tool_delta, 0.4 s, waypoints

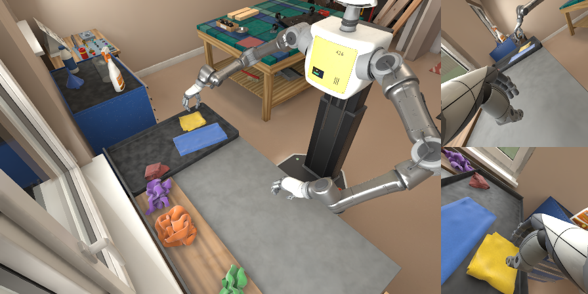R -238 949 1272, -8 100 -4, -91 -9 -41, 34, tips 15 26 134, 25 76 135, 6 76 135, -11 76 132. L 210 962 636, -21 97 16, 76 26 -60, 35, tips 14 -25 134, 24 -76 135, 6 -77 135, -11 -77 132. Base. Camera 1061, -5 72 70, 100 7 0

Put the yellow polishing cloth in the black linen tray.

R518538537505493556513t499493500i500507500m500506500r500508500 L500500500500500500501t500501500i500500500m500500500r500500500 B500500500
